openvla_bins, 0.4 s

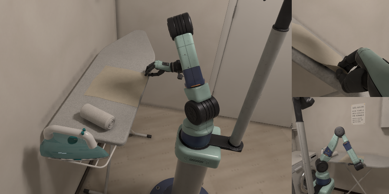R 22 -127 1500, -66 51 55, -74 -57 -36, 0, tips 21 57 115, 22 68 128, 4 61 127, -13 57 122, -27 58 109. Camera 1762, 3 -76 -65

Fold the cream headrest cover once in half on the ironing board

131 125 129 129 124 125 0 128 128 128 128 128 128 128 128 128 128 128 128 128 128 128
